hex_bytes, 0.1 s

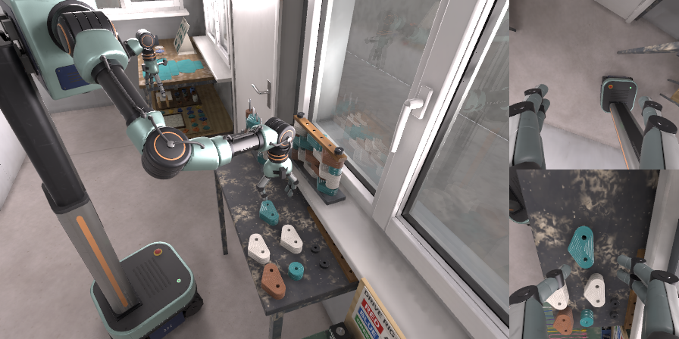R 71 673 716, 3 100 1, 94 -3 33, 67, tips 0 -43 145, 12 41 147, -12 41 146. L -478 605 1378, 0 100 0, 65 0 -76, 126, tips 0 75 145, 12 -74 147, -12 -74 147. Base. Camera 782, 0 62 78, 100 0 0

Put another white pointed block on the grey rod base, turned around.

6FD7F28438177FB7F2761800800800800800800800800800800800800800800800000800800800800800800800800800800800800
